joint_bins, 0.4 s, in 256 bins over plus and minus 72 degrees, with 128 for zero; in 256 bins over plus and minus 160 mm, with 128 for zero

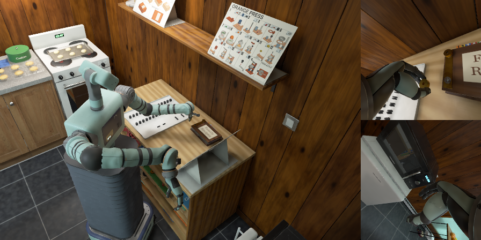R joints 123 61 -117 95 113 -98 111, 533 -297 398, -16 -25 -95, 82 -57 1, 55, tips 13 6 105, 18 73 105, 4 74 106. L joints 6 36 15 94 44 -130 129, 344 580 96, -1 0 -100, 18 -98 0, 17, tips 14 -24 104, 20 -55 105, 5 -54 104. Torso joints 339. Base. Camera 742 -889 1391, -23 72 -65, 94 33 3

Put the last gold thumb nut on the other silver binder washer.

128 128 128 128 128 128 128 174 128 128 128 128 128 128 128 128 128 141 130 121 111 123 136 126 10 128 128 128 128 128 128 128 128 128 128 128 128 128
